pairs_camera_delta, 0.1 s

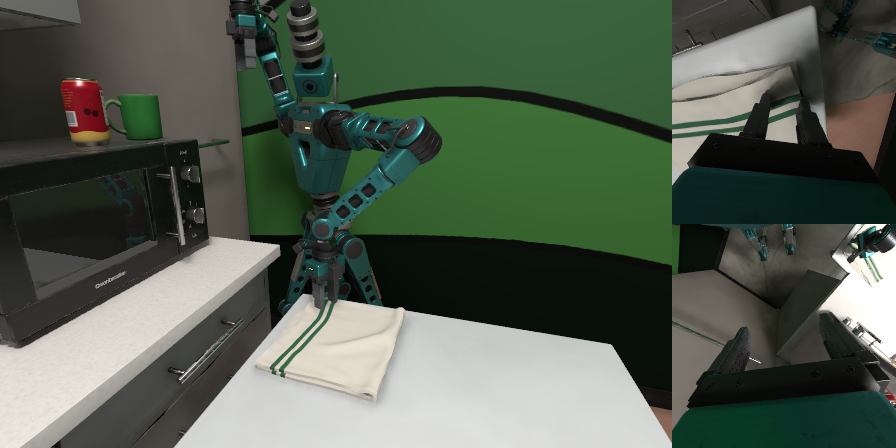R -262 -462 1073, 0 95 31, 45 28 -85, 94. L -26 202 972, 0 95 32, 70 -23 67, 38. Camera 1259, 0 -95 -31

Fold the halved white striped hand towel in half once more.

R: position x=+0 y=+0 z=+0 | L: position x=+0 y=+7 z=+2 rotation rx=+0.0 ry=+0.0 rz=+0.1
